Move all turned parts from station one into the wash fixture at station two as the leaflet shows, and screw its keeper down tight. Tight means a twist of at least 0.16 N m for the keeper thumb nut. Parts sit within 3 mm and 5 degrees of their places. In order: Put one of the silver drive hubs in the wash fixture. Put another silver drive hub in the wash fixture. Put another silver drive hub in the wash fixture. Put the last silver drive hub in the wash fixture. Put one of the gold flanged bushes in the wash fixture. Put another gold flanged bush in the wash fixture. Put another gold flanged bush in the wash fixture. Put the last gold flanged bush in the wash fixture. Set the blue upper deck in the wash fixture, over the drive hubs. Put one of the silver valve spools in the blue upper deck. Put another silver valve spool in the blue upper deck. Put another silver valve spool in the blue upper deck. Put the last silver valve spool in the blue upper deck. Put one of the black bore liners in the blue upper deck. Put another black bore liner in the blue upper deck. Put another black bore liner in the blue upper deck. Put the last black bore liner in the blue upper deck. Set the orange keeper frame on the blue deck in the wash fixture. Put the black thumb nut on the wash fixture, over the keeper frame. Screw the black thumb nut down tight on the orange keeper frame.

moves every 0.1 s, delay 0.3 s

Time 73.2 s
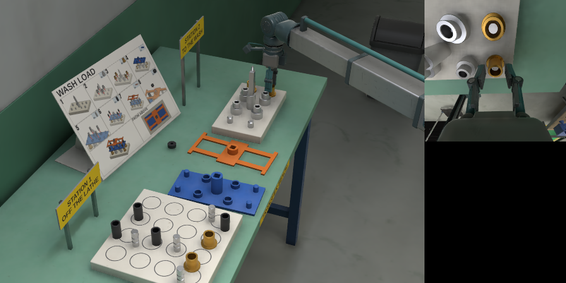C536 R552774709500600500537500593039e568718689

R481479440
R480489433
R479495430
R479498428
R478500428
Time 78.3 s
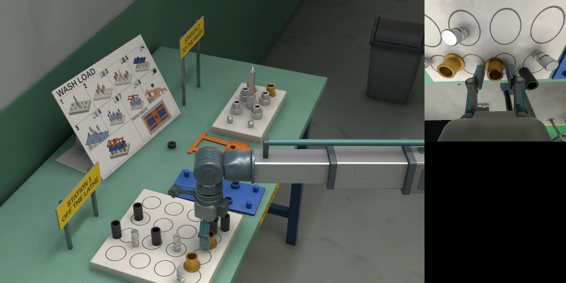C536 R499778528500600500536500593044e524721527

hold
R500499500
R500491500
R500481500
R501468500
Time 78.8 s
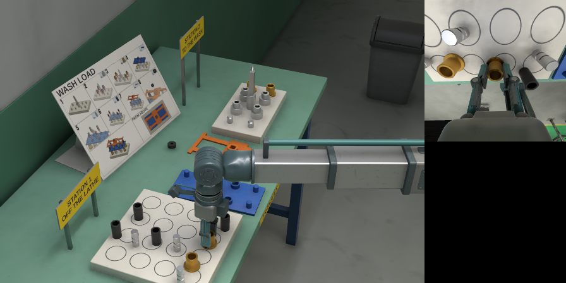C536 R499778528500600500536500593029e524721527

R501459500
R500461500
R500468500
R500481500
R500490500
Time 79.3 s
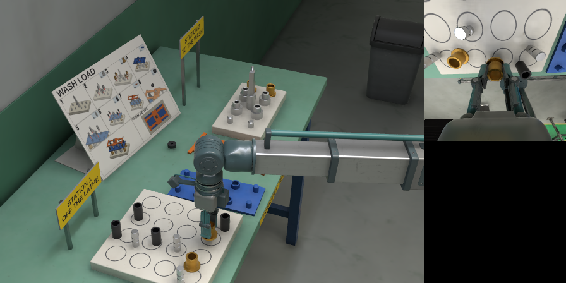C536 R499770528500600500536500593029e525714527

hold
hold
hold
hold
R501494505
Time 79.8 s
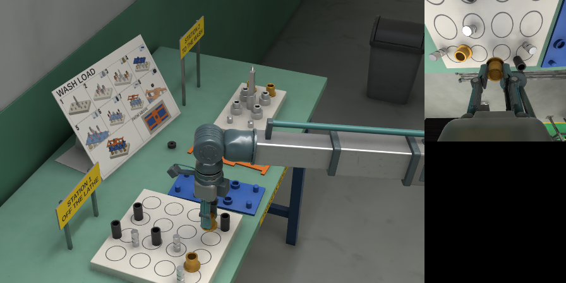C536 R499762528500600500536500593029e524707527

R502489512
R504488527
R506492543
R508497558
R509500567
R510502572
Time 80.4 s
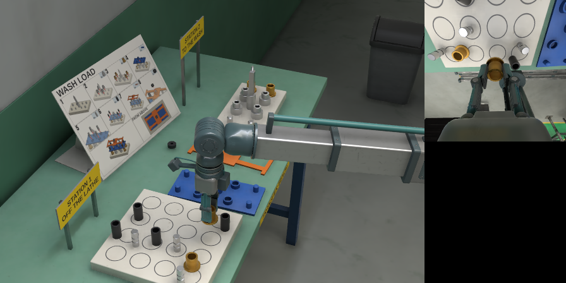C536 R500759532500600500536500593029e525705530

R510502574
R510503574
R510502574
R510502574
R510502575
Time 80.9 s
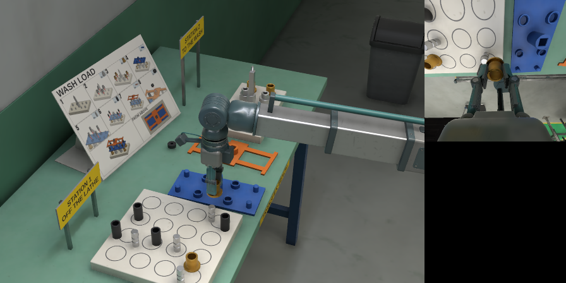C536 R503760559500600500536500593029e527705552

R510502575
R510502575
R510502574
R511502574
R511502574
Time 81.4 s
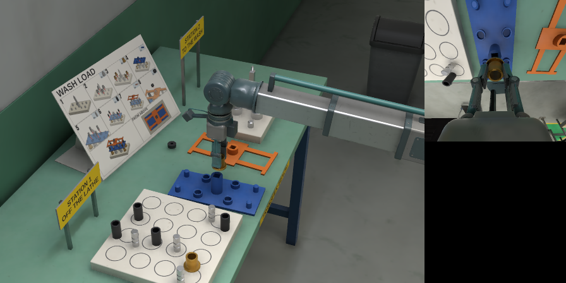C536 R507761588500600500536500593029e530706578

R510502575
R510503575
R510503575
R510503574
R510502574
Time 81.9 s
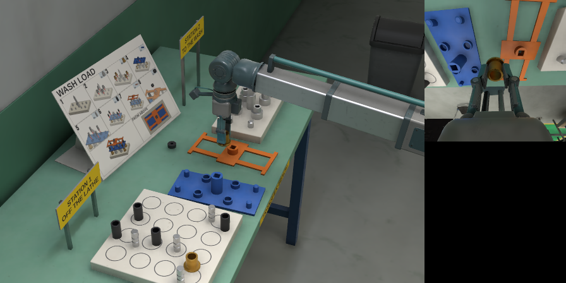C536 R510762618500600500536500593029e532706604

R510503574
R510504573
R509509566
R508515556
R506522539
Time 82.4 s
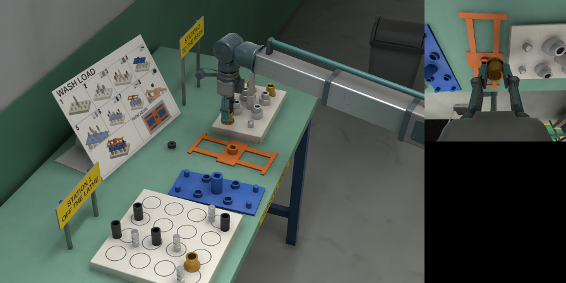C536 R514763647500600500536500593029e534707630

R504525523
R501523510
R500520504
R500516502
R500514501
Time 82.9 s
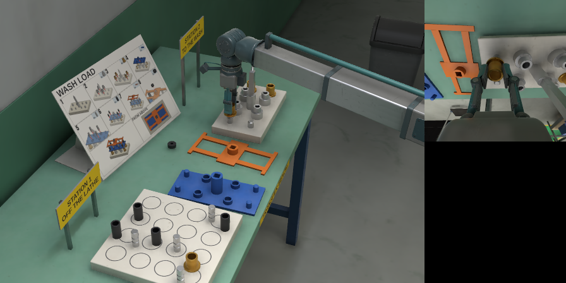C536 R516770665500600500536500593029e536713649

R500513500
R500512500
R500509500
hold
hold
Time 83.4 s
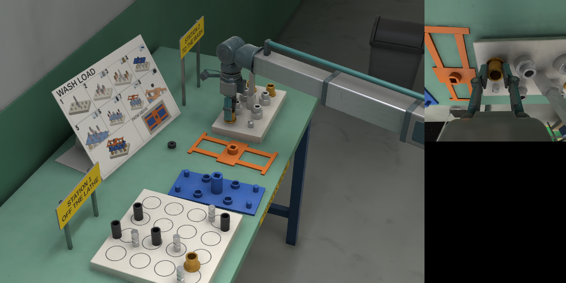C536 R516777666500600500536500593029e535719650

hold
R501501500500500500510
hold
hold
R500501500
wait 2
